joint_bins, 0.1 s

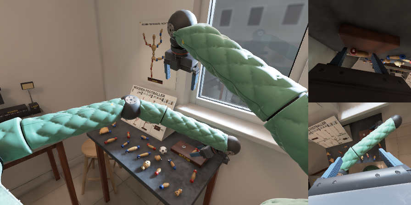R joints 107 36 -68 106 -85 100 -110, 718 -73 470, 35 19 -92, 7 -98 -17, 110. L joints 96 -9 -117 55 85 -114 -33, 887 -112 38, 1 76 -65, -100 2 0, 72. Torso joints 480. Camera 216 -413 630, 66 64 -39, 70 -72 2

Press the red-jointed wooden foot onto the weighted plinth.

128 128 128 128 128 128 128 255 128 128 128 129 128 128 129 84 128
